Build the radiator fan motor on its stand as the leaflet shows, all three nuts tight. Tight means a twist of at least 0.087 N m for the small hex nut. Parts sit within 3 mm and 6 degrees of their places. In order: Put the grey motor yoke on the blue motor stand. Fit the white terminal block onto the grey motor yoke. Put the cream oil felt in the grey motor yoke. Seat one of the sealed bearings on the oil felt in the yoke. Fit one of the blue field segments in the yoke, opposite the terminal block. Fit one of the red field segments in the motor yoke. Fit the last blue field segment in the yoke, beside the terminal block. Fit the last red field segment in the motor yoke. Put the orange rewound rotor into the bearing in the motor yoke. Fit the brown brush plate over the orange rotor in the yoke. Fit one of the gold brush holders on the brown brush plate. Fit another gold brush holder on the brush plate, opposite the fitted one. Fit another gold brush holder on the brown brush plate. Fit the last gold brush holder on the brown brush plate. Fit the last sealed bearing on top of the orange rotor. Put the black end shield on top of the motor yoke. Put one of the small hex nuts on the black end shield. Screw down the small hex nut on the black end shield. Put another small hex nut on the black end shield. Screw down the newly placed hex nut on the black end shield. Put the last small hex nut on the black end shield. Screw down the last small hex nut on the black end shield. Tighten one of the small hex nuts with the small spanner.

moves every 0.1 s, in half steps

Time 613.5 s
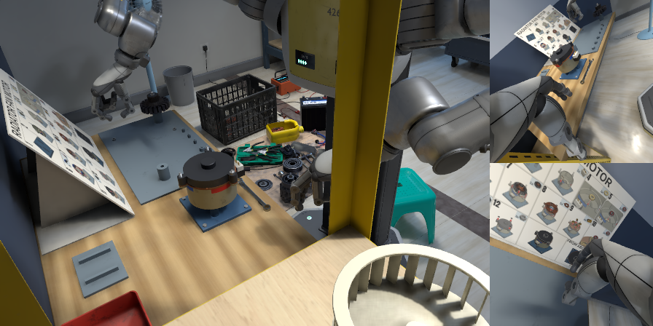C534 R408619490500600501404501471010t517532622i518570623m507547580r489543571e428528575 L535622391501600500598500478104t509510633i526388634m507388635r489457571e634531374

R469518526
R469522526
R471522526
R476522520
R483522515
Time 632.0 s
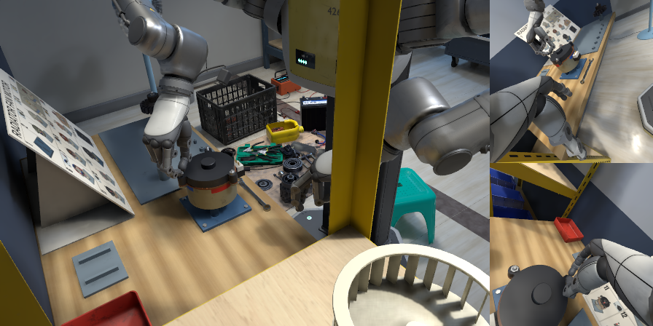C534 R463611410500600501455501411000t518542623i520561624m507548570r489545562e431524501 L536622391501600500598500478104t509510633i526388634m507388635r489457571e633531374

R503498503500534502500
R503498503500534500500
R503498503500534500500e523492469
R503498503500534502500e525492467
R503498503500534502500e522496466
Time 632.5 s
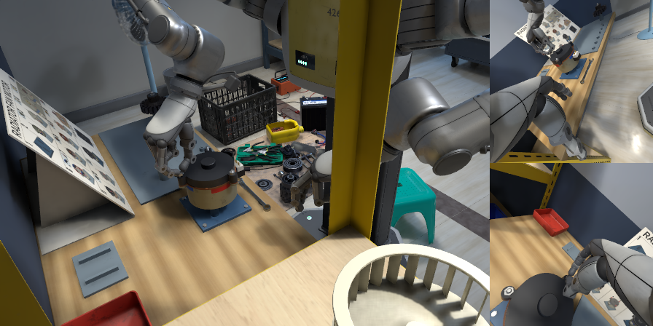C534 R463611410500600501429500430000t518542623i520561624m507548570r489545562e437521494 L536622391501600500598500478104t509510633i526388634m507388635r489457571e634531374

R503498503500534500500
R503498503500536500500
R503498503500536500500
R503498503500536500500
R503500503502536500500
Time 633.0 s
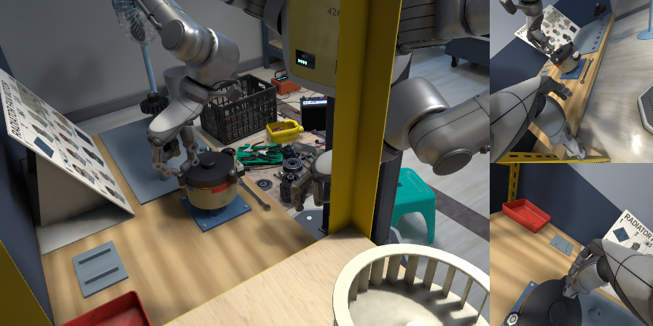C534 R463611410500600500409500458000t518542623i520561624m507548570r489545562e442521486 L535622391501600500598500478104t509510633i526388634m507388635r489457571e633531374

R503500503502534500500
R503500503500534500500
R503500503500536500500
R504500501500534500500
R504500501500534500500
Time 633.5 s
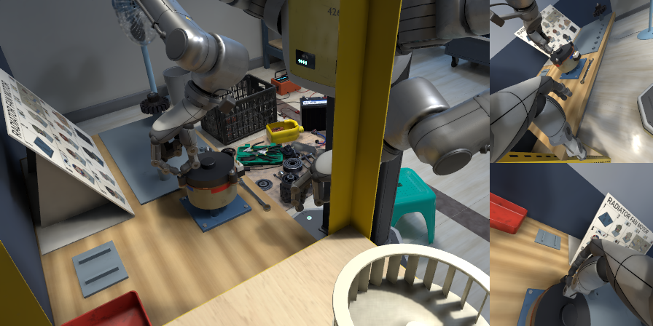C534 R463611410501600500401501489000t518543623i520561624m507548570r489545562e447523479 L535622391501600500598500478104t509510633i526388634m507388635r489457571e633531374

R503500503500534500500
R503500503500534500500
R503500503500532500500
R503500503500532500500
R503500503502532500500
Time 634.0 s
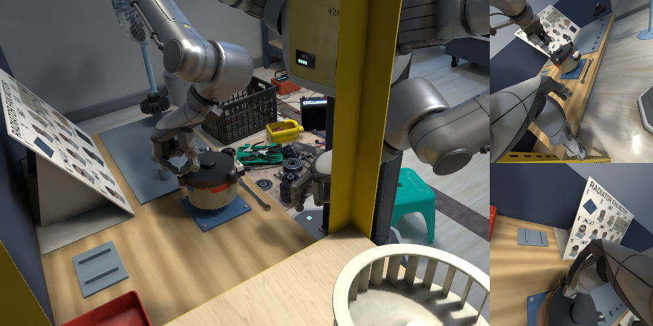C534 R463611410500600500402500521000t518543623i520561624m507548570r489545562e450526474 L535622391501600500598500478104t509510633i526388634m507388635r489457571e633531374

R503500503502530500500
R503500503500528500500
R503500503500528500500
R500500502500528498500
R500500502500526498500
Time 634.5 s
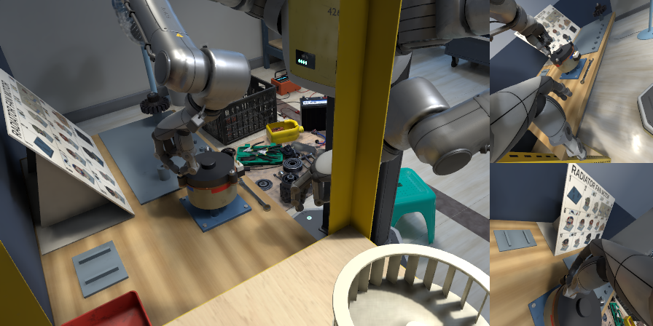C534 R463611410501600501412500547000t518543623i520561624m507548570r489545562e453529470 L536622391501600500598500478104t509510633i526388634m507388635r489457571e633531374

R500500502500516500500
hold
hold
Rt500502499i500497498
Rt500500501i500499500
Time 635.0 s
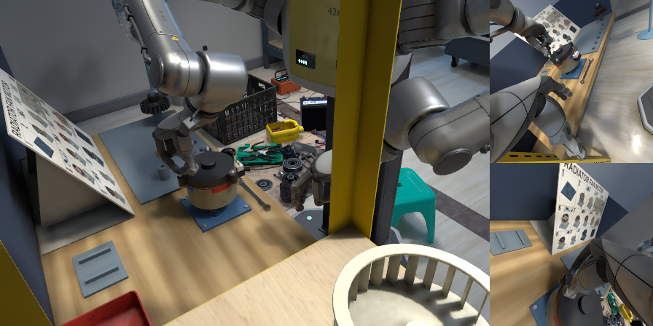C534 R463611410501600501415500553000t518542623i520561624m507548570r489545562e453530469 L536622391501600500598500478104t509510633i526388634m507388635r489457571e633531374

Rt500499500i500501500
hold
Rt500498499i500502500
Rt500498500i500502500
Rt499495500i499506500m500500501
Rt499493500i499506500m500499505r500499504
Ri499504500m500500506r500499506
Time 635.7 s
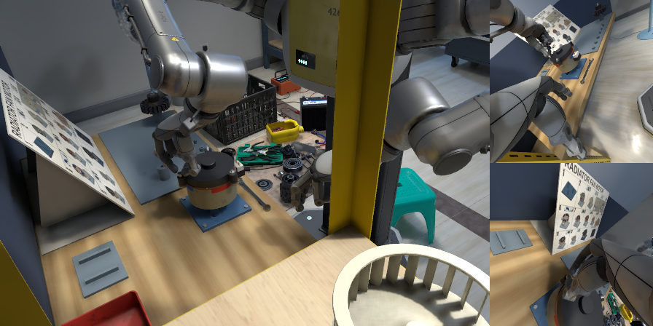C534 R463611410501600501415500553004t517537623i519567624m507548571r489545563e453530469 L536622391501600500598500478104t509510633i526388634m507388635r489457571e633531374

Ri499501500m500500507r500499506
Ri500499500m500500506r500499505
Ri500499500m500500502
R499498504498494500500m500500502
R499498502498482500500r500500501
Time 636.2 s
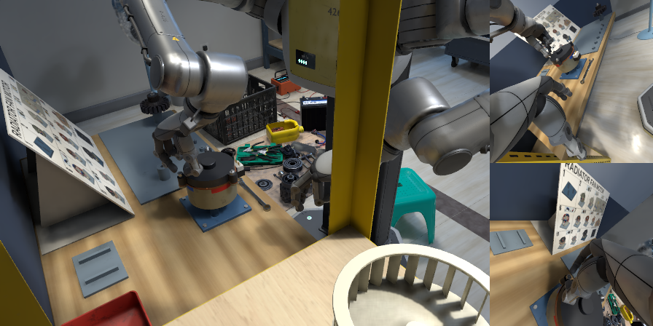C534 R463611410501600500414500552008t517534623i518568624m507547578r489543570e453530470 L536622391501600500598500478104t509510633i526388634m507388635r489457571e633531374

R499498502500476500500
R499498502500472500500
R499500504500470500500
R499498504500470500500
R499498502500470500500
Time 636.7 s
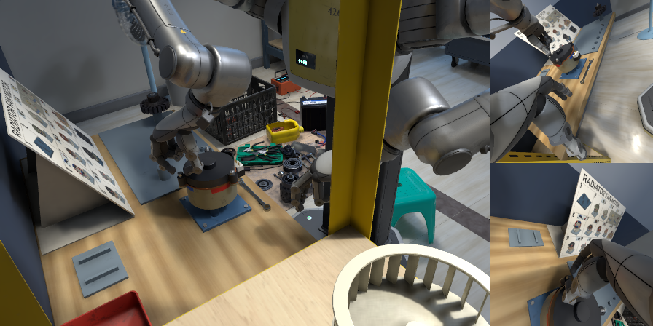C534 R463611410501600501404500527008t517534623i518567624m507547579r489543571e451527473 L536622391500600500598500478104t509510633i526388634m507388635r489457571e633531374

R499498502500470500500
R499498504500468500500
R501498504500468500500e492486516
R501498504498468500500
R501498504498466500500
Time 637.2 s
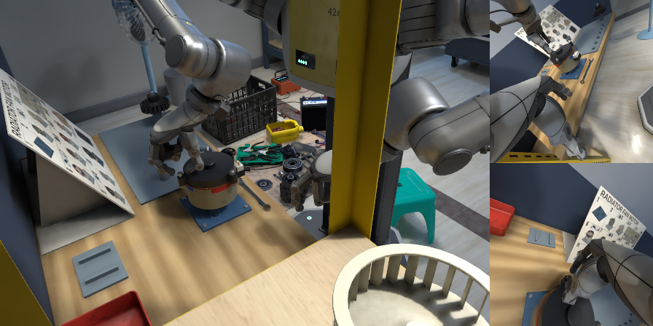C534 R463611410500600501400500497008t517534623i518567624m507547579r489543571e448523477 L536622391501600500598500478104t509510633i526388634m507388635r489457571e633531374

R500498502500466498500
R499498502500466498500
R499498504500466500500
R499498504500466500500
R499498502500466500500
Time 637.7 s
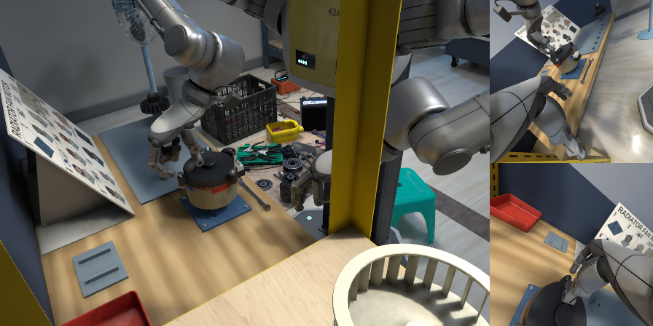C534 R463611410500600501407501464008t517534623i518567624m507547579r489543571e443522484 L535622391500600500598500478104t509510633i526388634m507388635r489457571e633531374

R499498502498466500500
R499498504498464499500
R499498504500464498500
R499498502500466500500
R500498502500466500500
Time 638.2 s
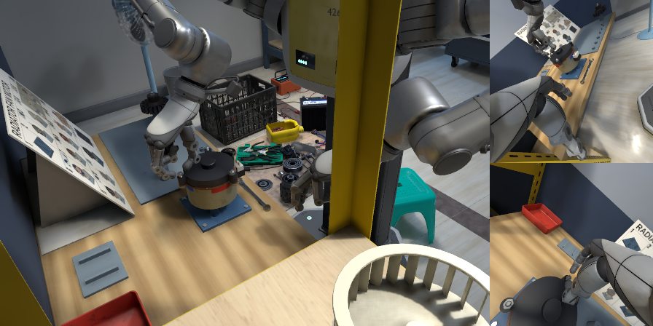C534 R462611409500600501424501435008t517534623i518567624m507547579r489543571e438522491 L535622391501600500598500478104t509510633i526388634m507388635r489457571e633531374

R500498502498466499500
R500500502498466499500
R499500502500466500500
R499498502500468500500
R499498502500468498500
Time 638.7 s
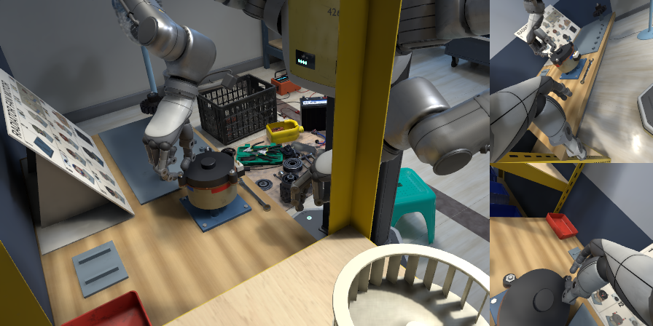C534 R463611409499600501448501414008t517534623i518567624m507547579r489543571e433524498 L535622391500600500598500478104t509510633i526388634m507388635r489457571e633531374

R501500504500468498500e485508522
R499498504498468499500
R499498502498470499500
R500498502500470500500
R500500502500472500500
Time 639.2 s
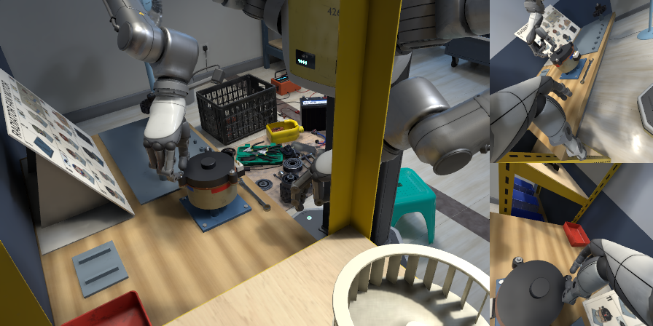C534 R463611409499600501476501403008t517534623i518567624m507547579r489543571e429526504 L535622391501600500598500478104t509510633i526388634m507388635r489457571e633531374

R500498502500472498500
R499498504500472498500
R499500504500480498500
hold
R500498502
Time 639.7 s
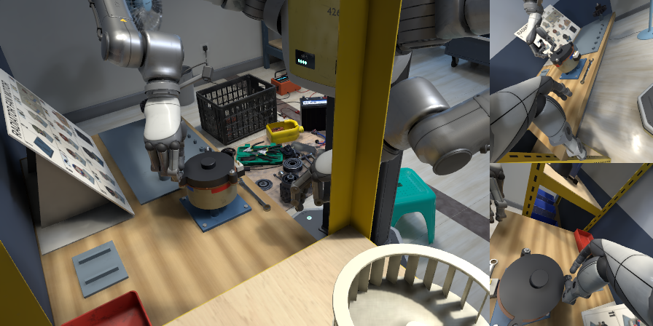C534 R463611409500600501496501400008t517534623i518567624m507547579r489543571e426530507 L535622391501600500598500478104t509510633i526388634m507388635r489457571e633531374

R500498502498500500500
hold
R501498504500500500500
Rt501504500i500496500
Rt501506500i500495500
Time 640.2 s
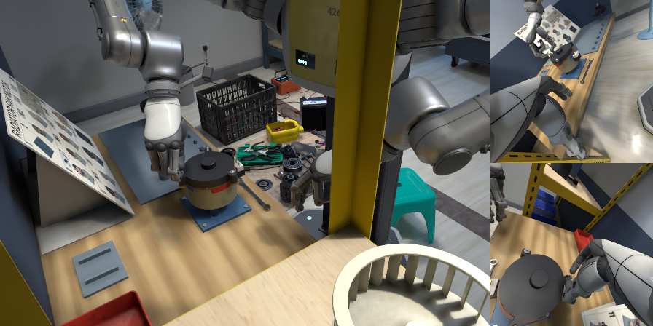C534 R463611409499600501496501400005t517535623i518566624m507547579r489543571e426530508 L535622391501600500598500478104t509510633i526388634m507388635r489457571e633531374

Ri501495500
Rt501506500i501494500
Rt501506500i501494500
Rt500501500i500494500
Rt500503498i500498498
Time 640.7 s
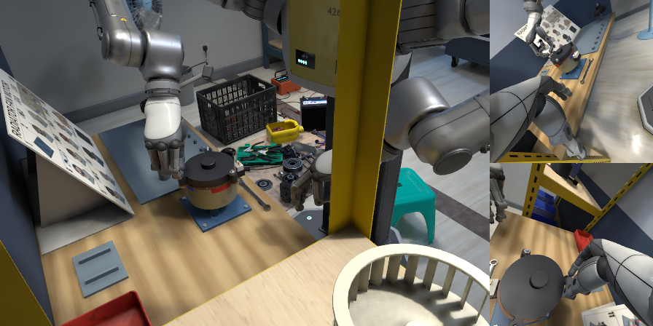C534 R463611409499600500496500400000t518540623i519560625m507547579r489543571e426530508 L536622391500600500598500478104t509510633i526388634m507388635r489457571e633531374

Rt501506497i501495496m500500498r500500498
Rm500500496r500500497
Rt501506498r500500497
Rt501507498i501494497m500500497r500500497
Rt501507498m500500497r500500497
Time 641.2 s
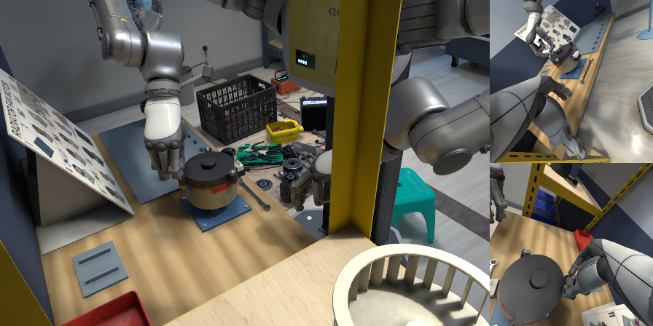C534 R463611409499600501496501400000t518541622i519560624m507547575r489544567e426530508 L536622391501600500598500478104t509510633i526388634m507388635r489457571e633531374

hold
R500500502500506500500t501507498m500500497r500501497
R500500502500516500500t500507498m500500497r500501497
R500500502500524500500
R501500504500528500500m500500497r500501497
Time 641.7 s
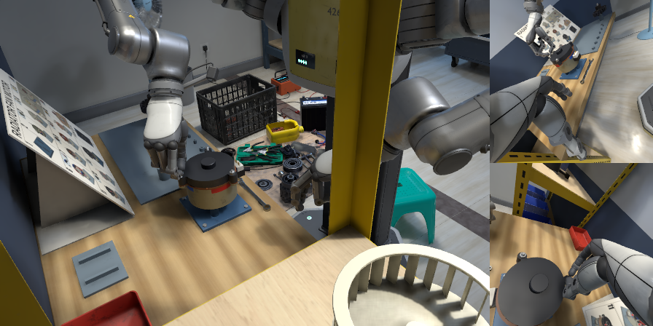C534 R463611409500600501483501402000t518541623i519560624m507548571r489545563e428528506 L536622391501600500598500478104t509510633i526388634m507388635r489457571e633531374

R501500504500530500500
R501500504500530500500e517482477
R501500504500530502500t500507497m500501498r500501499
R501500504500532502500t500505498i501495498
R501500504500534500500t500506498m500501499
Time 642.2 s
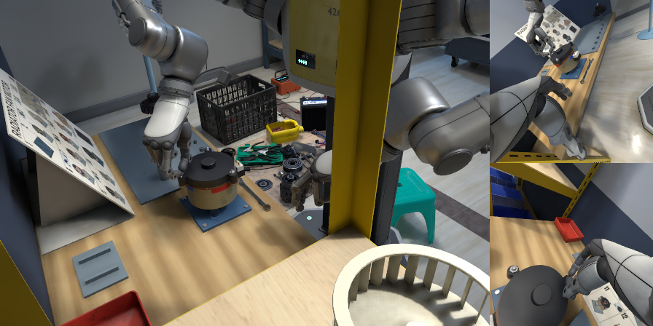C534 R463611409500600501455501411000t518541623i519560624m507549568r489546560e432523501 L536622391501600500598500478104t509510633i526388634m507388635r489457571e633531374

R501500504500534500500i501494497
R501500504500532502500t500506497
R501500504500532502500t500506497
R501500504500534500500
R501500504500536500500
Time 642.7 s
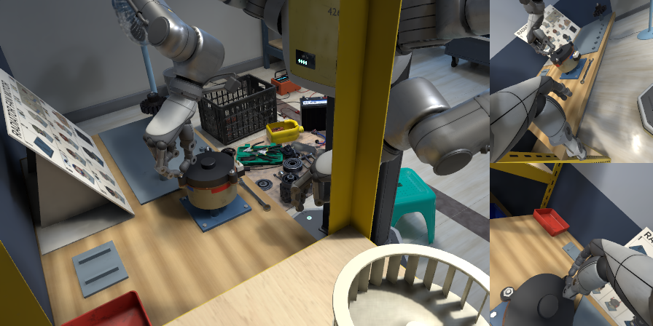C534 R463611409500600500429500430000t518541622i519560624m507549568r489546560e436521494 L536622391501600500598500478104t509510633i526388634m507388635r489457571e633531374

R501500504500536500500
R500500502500534500500
R500500502500534500500
R502500501500534500500
R502500501502534501500
